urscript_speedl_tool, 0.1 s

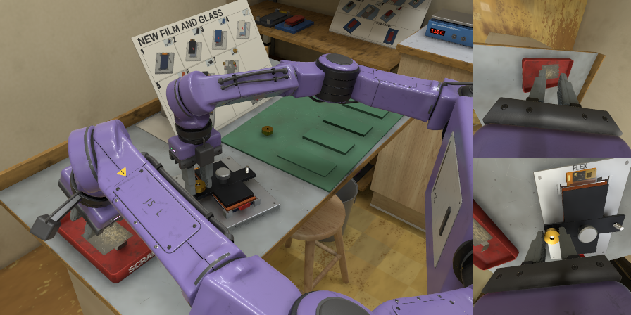R -82 594 711, 0 100 0, 82 0 57, 29. L -240 495 500, -38 86 33, -65 -50 57, 26. Base. Camera 654, 0 59 80, 100 0 0

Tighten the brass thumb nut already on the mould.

speedl(in_tool([-0.006, -0.001, 0.001, 0.01, 0.03, 2.01]), a=5) # right
rq_move(209) # right
speedl(in_tool([0.000, 0.000, 0.000, 0.00, 0.00, 0.00]), a=5) # left
rq_move(184) # left
set_base([0.000, 0.000, 0.00])
